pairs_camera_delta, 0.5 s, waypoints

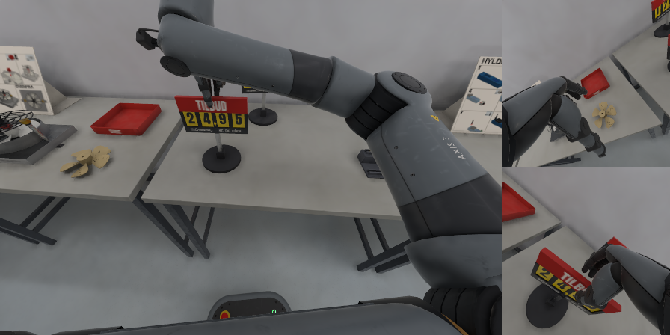R -114 -200 474, 0 65 76, 1 -76 65, 39, tips 16 19 123, 26 75 125, 6 74 125, -13 40 67. L -553 -159 269, 0 67 74, 8 74 -67, 96, tips 17 13 122, 29 -106 123, 6 -107 125, -18 -107 121. Base. Camera 466, 0 -67 -74

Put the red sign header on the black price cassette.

R: position x=+3 y=-25 z=-30 grip=+57 thumb thumb_x=+1 thumb_y=-31 thumb_z=-1 index index_x=+3 index_y=+28 index_z=+0 middle middle_x=+0 middle_y=+32 middle_z=+0 ring ring_x=+0 ring_y=+0 ring_z=+0 | L: position x=+0 y=+0 z=+0
